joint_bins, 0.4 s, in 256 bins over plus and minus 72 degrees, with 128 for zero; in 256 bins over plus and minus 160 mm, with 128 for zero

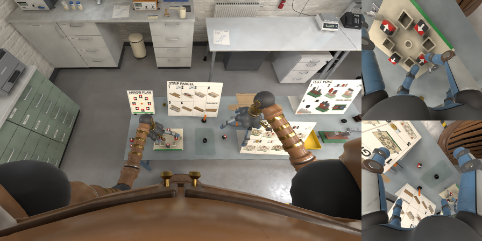R joints -83 -41 72 123 40 -104 -63, 461 -365 296, 0 0 -100, 0 100 0, 195, tips 0 -110 179, 109 0 179, 0 109 179, -109 0 179. L joints -30 -6 22 92 11 -85 7, 486 160 59, 0 -15 -99, -100 1 0, 29, tips 0 24 179, 146 0 158, -1 -25 179, -145 0 159. Torso joints 741. Base. Head 0 63. Camera 98 -2 1105, 45 0 -89, 0 -100 0

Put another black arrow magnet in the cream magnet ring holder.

128 128 128 128 128 128 128 255 128 128 128 128 128 128 128 128 128 128 128 128 129 125 127 139 127 121 139 38 128 128 128 128 128 128 128 128 128 127 128 127 128 128 128 128 128 128
